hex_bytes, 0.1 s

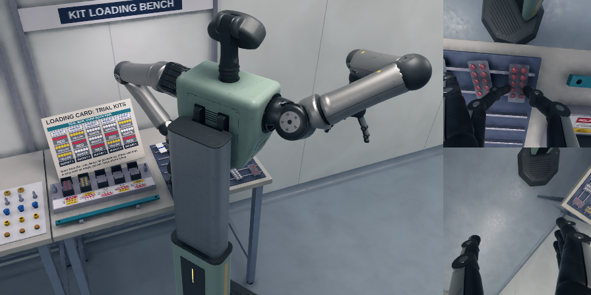R 490 913 1319, 0 100 0, -83 0 56, 126, tips 0 -75 145, 23 74 147, 0 74 147, -23 74 147. L -184 1279 1418, 0 100 0, -93 0 -37, 20, tips 0 19 145, 23 -101 131, 0 -18 146, -23 -103 129. Base. Camera 1312, 1 60 80, 100 -1 0

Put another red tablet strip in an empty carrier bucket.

800800800800800800000800800800800800800800800800800800800800800800800800800E7A8007EB800800800800800812800800800800800800800
